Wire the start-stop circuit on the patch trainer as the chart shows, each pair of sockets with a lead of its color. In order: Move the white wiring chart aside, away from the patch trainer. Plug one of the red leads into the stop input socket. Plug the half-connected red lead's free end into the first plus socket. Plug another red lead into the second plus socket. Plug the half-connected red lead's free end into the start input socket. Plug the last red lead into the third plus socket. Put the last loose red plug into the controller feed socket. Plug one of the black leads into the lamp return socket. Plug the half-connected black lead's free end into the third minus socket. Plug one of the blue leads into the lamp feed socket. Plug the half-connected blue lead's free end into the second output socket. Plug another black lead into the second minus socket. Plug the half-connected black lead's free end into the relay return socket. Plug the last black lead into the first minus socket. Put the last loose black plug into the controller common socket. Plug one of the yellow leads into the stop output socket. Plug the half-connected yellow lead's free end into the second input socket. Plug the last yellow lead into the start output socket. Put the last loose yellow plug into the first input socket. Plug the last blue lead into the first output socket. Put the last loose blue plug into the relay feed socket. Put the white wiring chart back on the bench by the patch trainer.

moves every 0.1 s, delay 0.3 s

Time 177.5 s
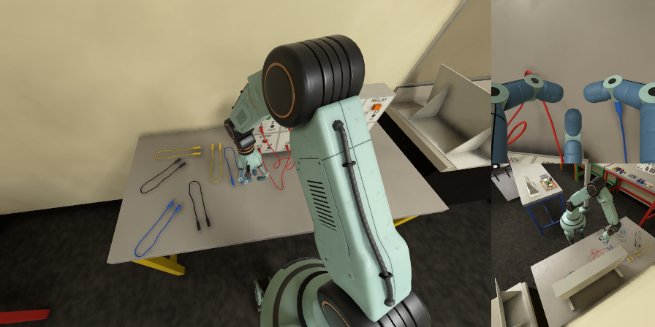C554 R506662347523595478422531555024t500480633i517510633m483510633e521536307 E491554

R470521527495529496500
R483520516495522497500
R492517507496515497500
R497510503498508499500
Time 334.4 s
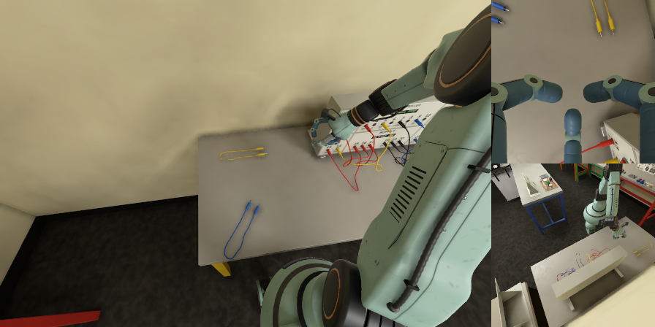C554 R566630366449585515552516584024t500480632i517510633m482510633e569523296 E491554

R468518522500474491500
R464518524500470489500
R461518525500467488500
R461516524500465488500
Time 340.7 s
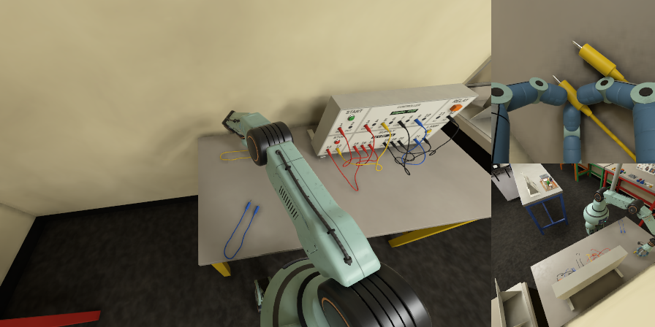C554 R519690408551585512417553480011t500485631i512506632m488505632e515593331 E491554

R500491500
R500489500
R500487500
R500486500
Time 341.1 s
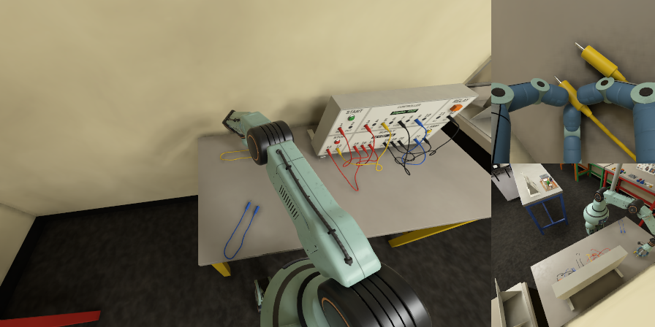C554 R519689408552585512418553480011t500486631i512506632m488505632e515592330 E491554

R500491500
hold
Ri495499497
hold
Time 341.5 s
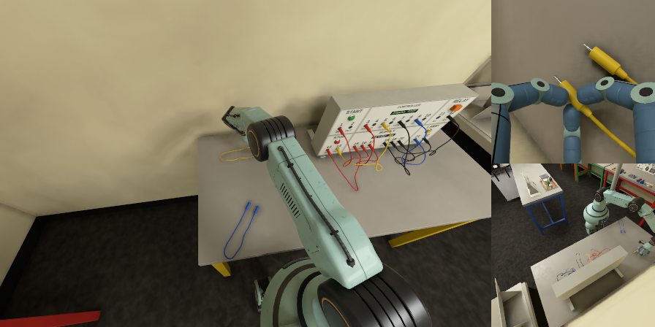C554 R519683408552585512418553480011t500486631i512506632m488505632e515587330 E491554

R500498499t500501500m505499497
R501488498501498500500i494498496m506499497
R503475496502495500500
R507461489503492500500i493498496
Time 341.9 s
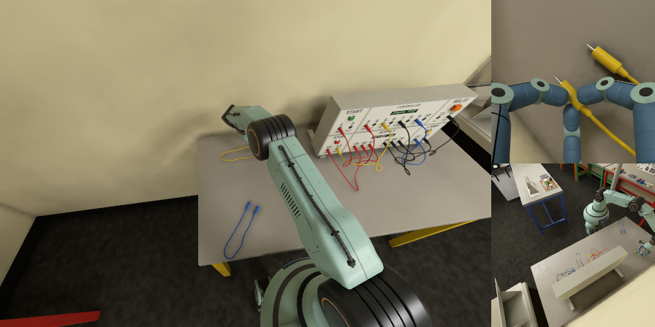C554 R519682408552585512418553480011t500486631i512506632m488505632e515587330 E491554

R511452482503490500500
R514448476504488500500
R517451472505487500500
R520453468505487500500
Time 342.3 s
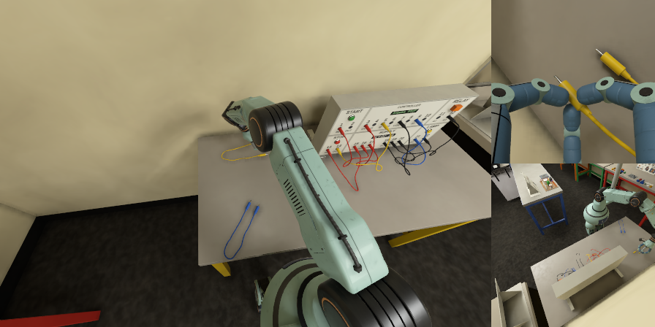C554 R521673406551584518419554476010t500487631i512506632m489505632e517572327 E491554

R522455465504487500500
R523457463504486500500
R524458462505486500500
R524460462505486500500
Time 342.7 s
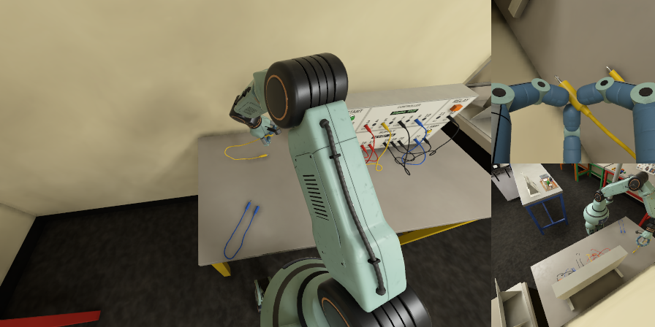C554 R527651395545582534425556465010t500487631i512506632m488505632e523541313 E491554

R525460462504487500500
R525460461504487500500
R524460462504488500500
R523460463504488500500
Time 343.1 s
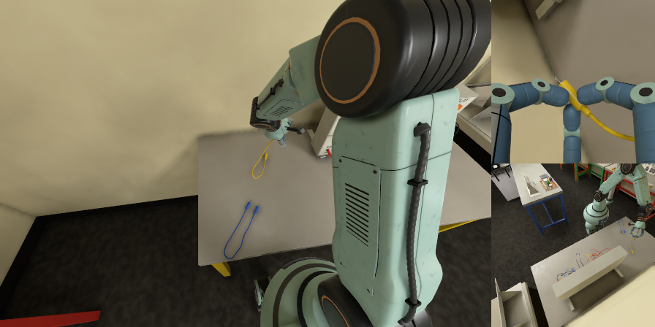C554 R537632379535579550433559454010t500487631i512506632m488505632e535519292 E491554

R522460465503489500500i493499495m507499496
R519464470503491500500
R515472477502493500500
R510481486501496500500
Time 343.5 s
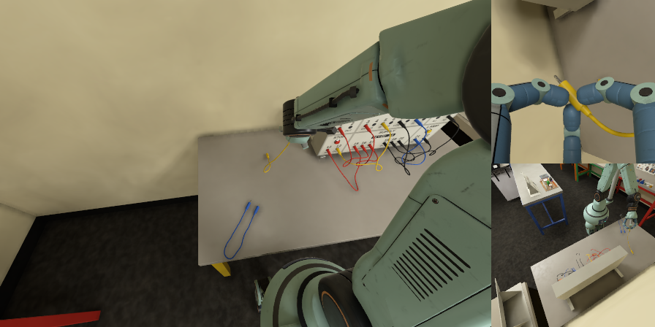C554 R547615362524576561443562446010t500487631i512506632m488505632e546507263 E491554

R506488492500498499500
R502494497500499499500
hold
R500500500
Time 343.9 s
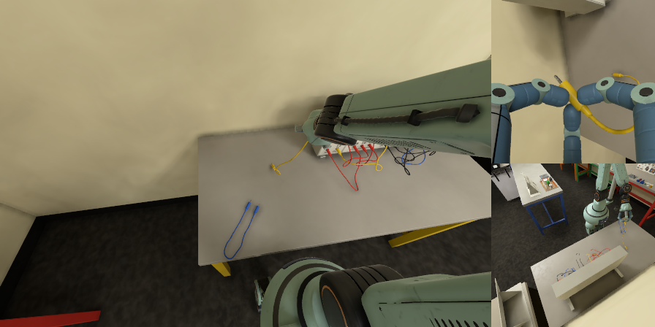C554 R553602352517573566449564443010t500487631i512506632m489505632e550505241 E491554

hold
Rt500500501i492498495
Rm507499496
B499497500
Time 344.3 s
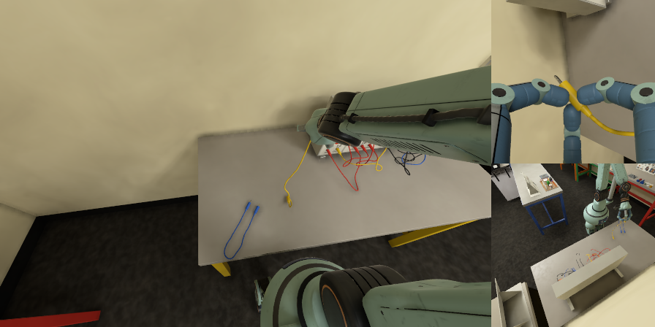C554 R554600351517573567450565442010t500487631i512506632m489505632e550505239 E491554

B497492500
B494486500
B492479500
Ri492499495 B490474499
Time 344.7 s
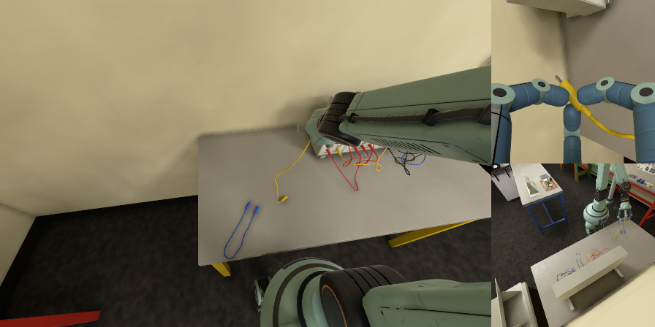C554 R554600351517573567450565442010t500487631i512506632m489505632e551505238 E491554

B488470499
B487467499
B487466500
B486466500
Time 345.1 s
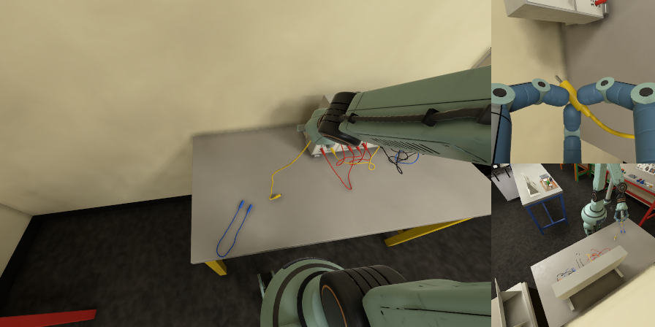C554 R554600351517573567450565442010t500487631i512506632m489505632e551505239 E491554

B487467499
B488469499
B489473499
B491477500
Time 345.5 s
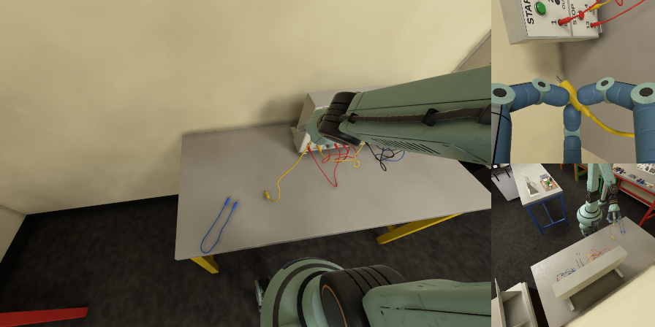C554 R554600351517573567450564442010t500487631i512506632m488505632e550505239 E491554

B494483500
B496489500
Rt500499501m507500496
hold
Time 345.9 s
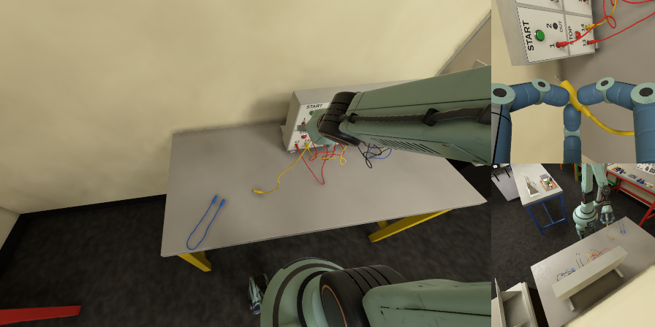C554 R554600351517573567450564442010t500487631i512506632m488505632e550505239 E491554

hold
B500499500
hold
hold
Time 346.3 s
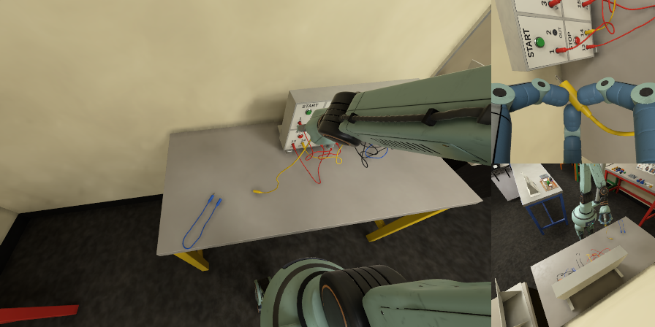C554 R554600351517573567450565442011t500486631i512506632m488506632e550505239 E491554

hold
hold
hold
hold
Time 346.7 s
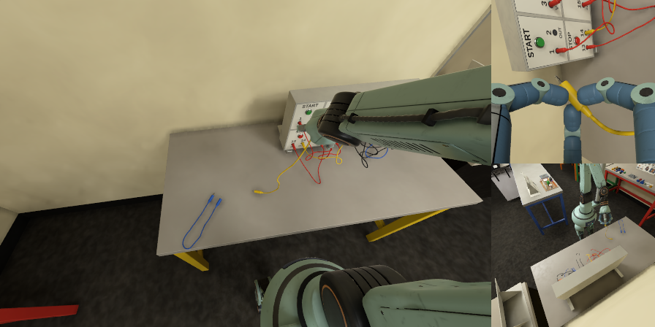C554 R554600351517573567450564442011t500486632i512506632m488506632e550505239 E491554

hold
hold
hold
hold
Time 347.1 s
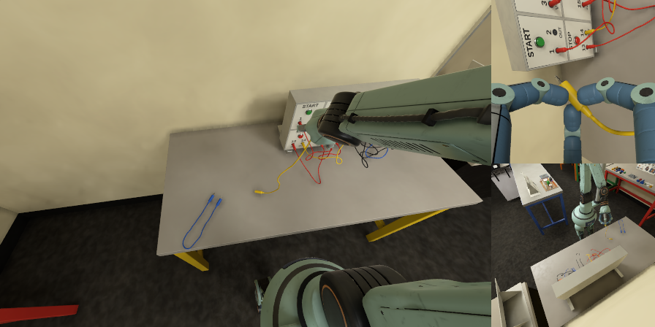C554 R554600351517573567450565442011t500486632i512506632m488506632e550505239 E491554

hold
hold
hold
hold
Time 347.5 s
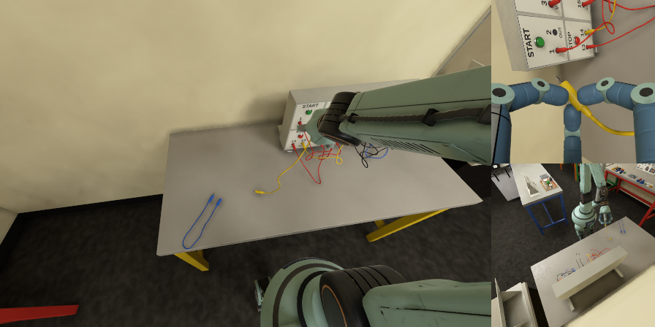C554 R554600351517573567450565442011t500486632i512506632m488506632e550505239 E491554

hold
hold
hold
hold
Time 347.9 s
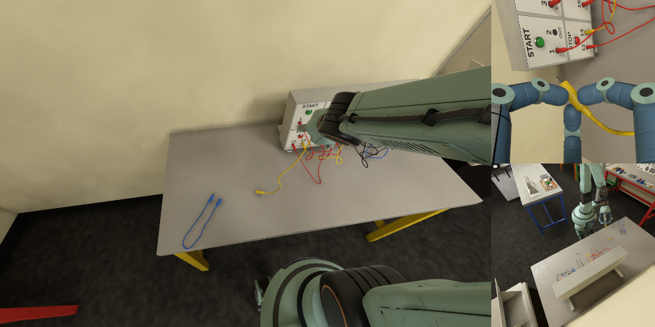C554 R554600351517573567450565442011t500486632i512506632m488506632e550505239 E491554

R505510506498498500500
R512521513496496499500
R521533520495492499500
R529541523495487500500
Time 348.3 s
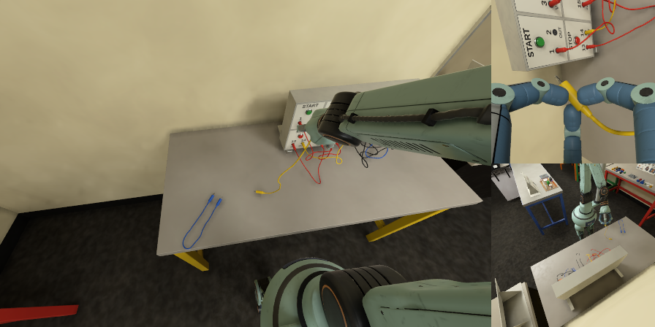C554 R554600351517573567450565442011t500486632i512506632m488506632e550505239 E491554

R536547523496483503500
R538548525498480505500m507499496
R533545533502478506500
R524540542506476507500
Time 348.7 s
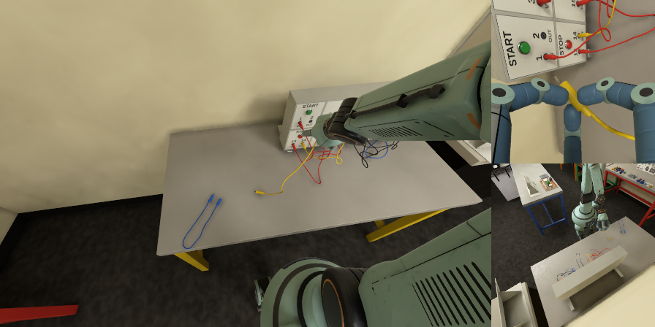C554 R562614359509577563458560432011t500486632i512506632m489506632e550506256 E491554

R511531548509478505500t500500499
R501522549509482503500
R496513540507489501500
R495508528505494500500
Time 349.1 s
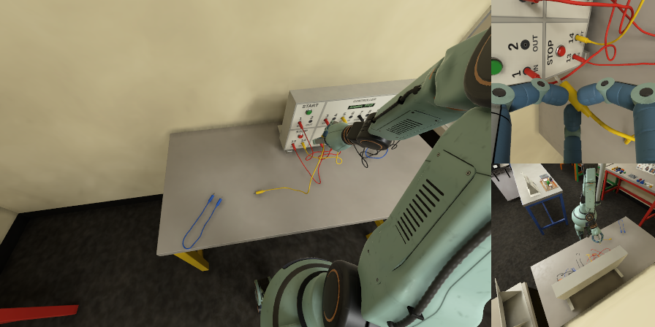C554 R574633373482576563476559422011t500486632i512506632m489506632e564516286 E491554

R496503515
Rt500500501
hold
R500500500
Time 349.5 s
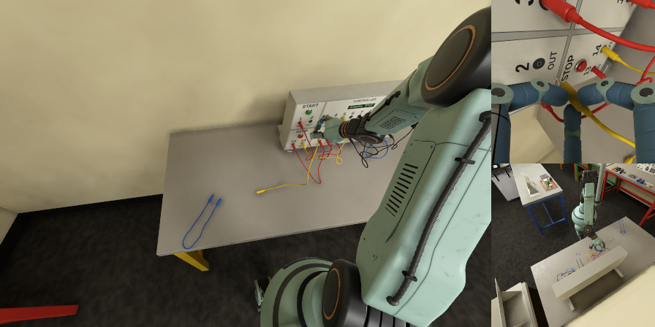C554 R574640390468569565489565425011t500486631i512506632m489506632e571528301 E491554

hold
hold
hold
R498498505498498500500t500501500
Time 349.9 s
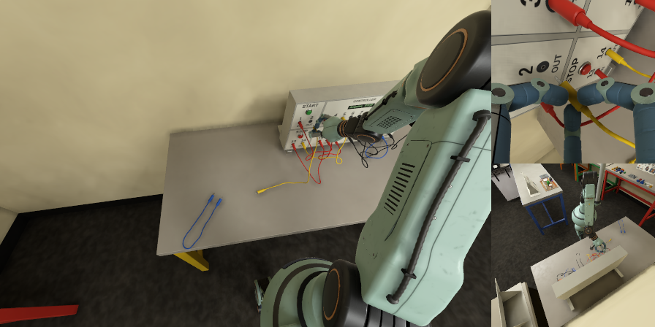C554 R573640391468568565490566426011t500486632i512506632m489506632e571528302 E491554

R497496511496497500500
R498497512
R499499509
R499500506
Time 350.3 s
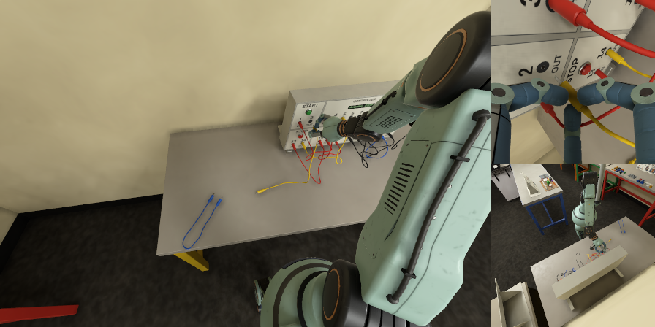C554 R573640392467569564491565425011t500486632i512506632m489506632e571529303 E491554

R498500504
R498500504
R499500505501500500500
R499500504506502501500
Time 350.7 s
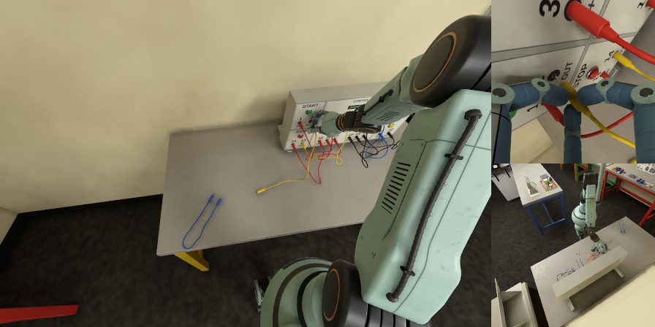C554 R572640396466571562492563423011t500486632i512506632m489506632e570530304 E491554

R499500503511504502500
R500500502514505502500t500501498i495496496m506496496
R500500502515505502500i495495497
R500500502516505502500t500501499
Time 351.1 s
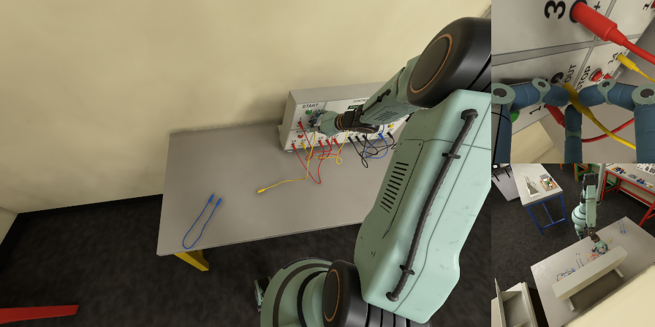C554 R571640397466568565491566425011t500487631i512508632m488507632e570530305 E491554

R500500503515505502500
R501500502
R501500502504501501500
hold
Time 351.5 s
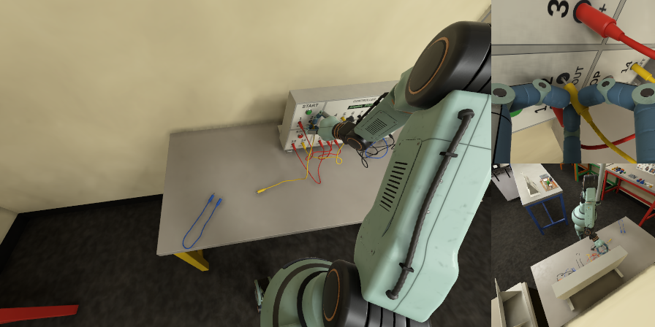C554 R571639398470552580483580442010t500488630i512507631m488505631e571532307 E491554

hold
hold
hold
hold
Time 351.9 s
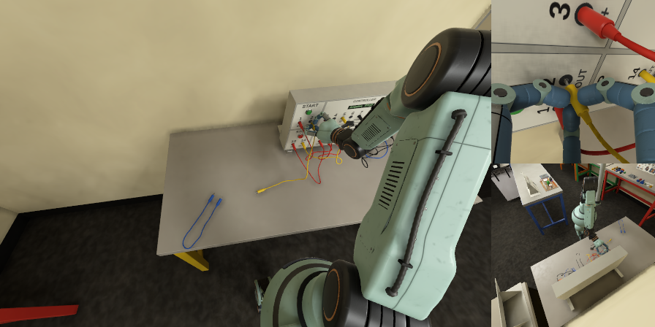C554 R572639398471545585481584449010t500488630i512506631m488505631e572534308 E491554

R500500499
R501500497
R501500495m506499497
R501500494
R501499495
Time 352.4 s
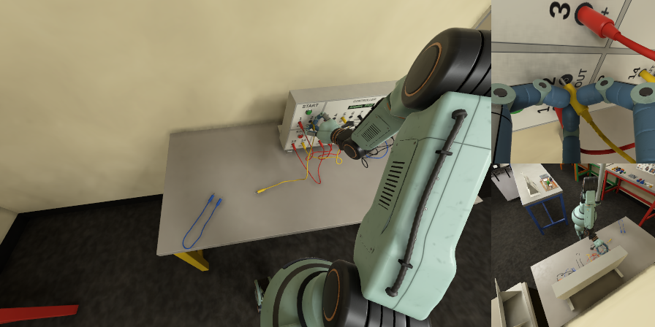C554 R572639398471544585481584449009t500488630i512505631m488504631e572534308 E491554

R501500498
hold
hold
hold
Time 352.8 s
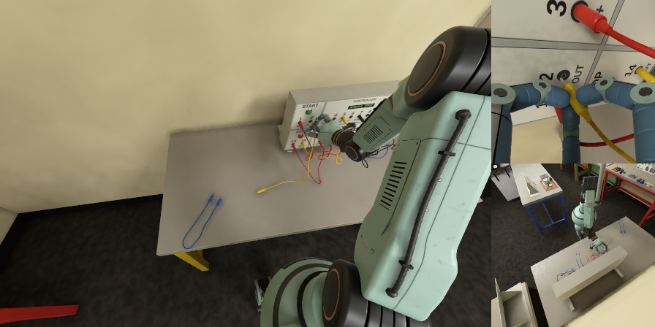C554 R572639396471544585481584450009t500488630i512505631m488504631e573533307 E491554

R499500501494497499500
R499500502489494498500
R500499502487493497500
R501499502488493497500i494499497
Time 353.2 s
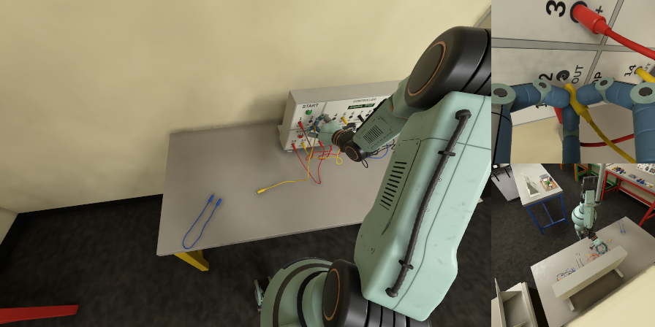C554 R572639396471546584481583448009t500488630i512505631m488504631e573533307 E491554

R501499503492496498500
hold
R499500503
R499500504
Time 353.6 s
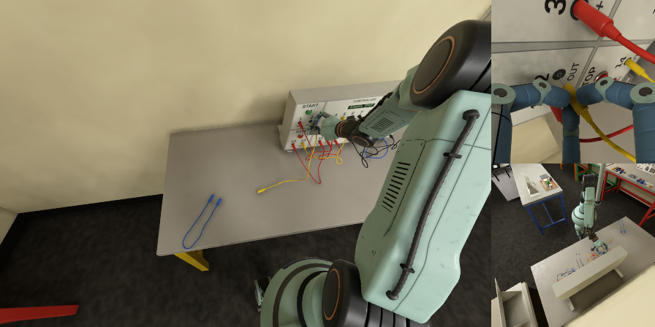C554 R572639396465560572490574433009t500488630i512505631m488504631e572531305 E491554

R499500505
R499500504501500500500
R499500503506502501500
R499501502511505502500
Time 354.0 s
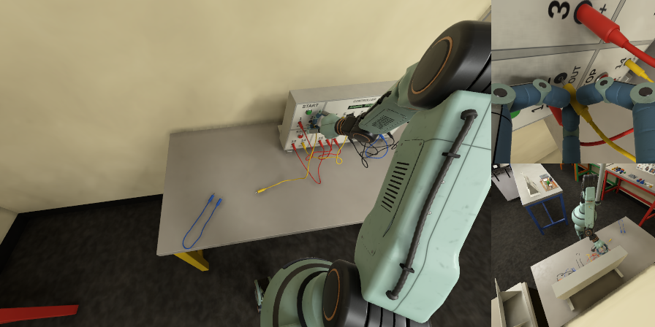C554 R572639398465562571490573432009t500488630i512505631m488504631e572531305 E491554

R499501502513506502500
R500500503512505502500
R500500503508503501500
R500500502
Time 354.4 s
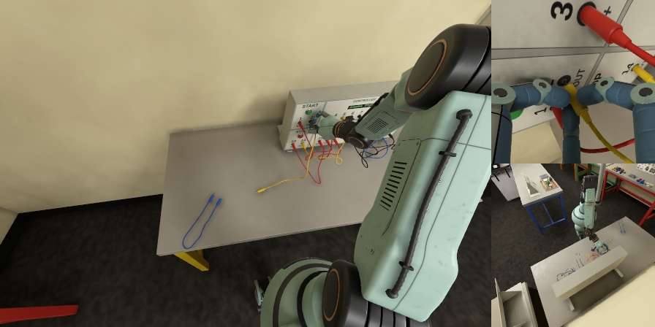C554 R571639399467553578486579441009t500488630i512506632m488504631e572533307 E491554

hold
hold
hold
hold
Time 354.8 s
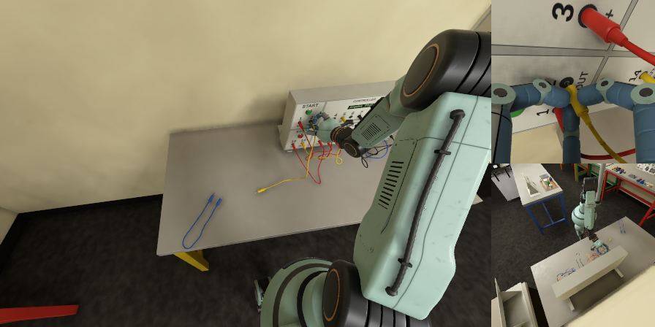C554 R572639399470545584483584449010t500488630i512506632m488505632e572535309 E491554

hold
R500499503t500503497i490495493m511496493
Rt500508495i485492488m516493488
R500499506t500508494i483491486m518492486
R499499509t500506496i484492487m517493487
R499499505t500503498i488494491m513495491
R500499501t500496503i496499498m505500498
